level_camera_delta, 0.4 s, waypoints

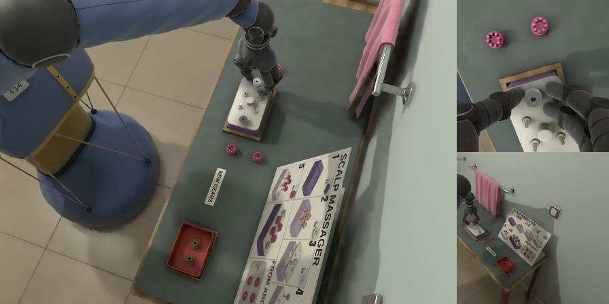R 25 1027 634, 0 100 0, 78 0 -63, 29, tips 0 -26 177, 15 25 178, -15 25 178. Camera 1114, -5 93 37, 100 5 0

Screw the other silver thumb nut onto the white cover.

R500499500500500500492t500505500i500496500m500495500
